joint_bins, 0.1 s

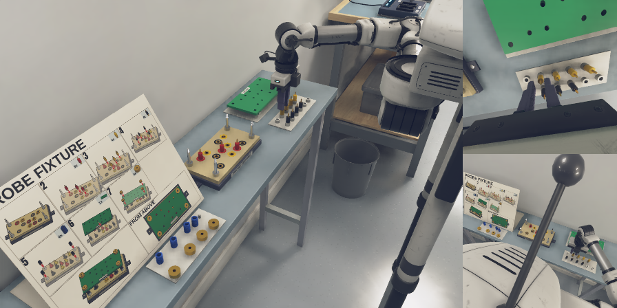R joints 85 96 -85 124 -82 91 -141, 608 -153 52, 0 0 -100, 0 -100 0, 20. Torso joints 628. Base. Camera 176 874 710, 41 -67 -61, -86 -51 -1

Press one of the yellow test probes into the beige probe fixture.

128 127 126 128 126 127 128 45 128 128 128 128
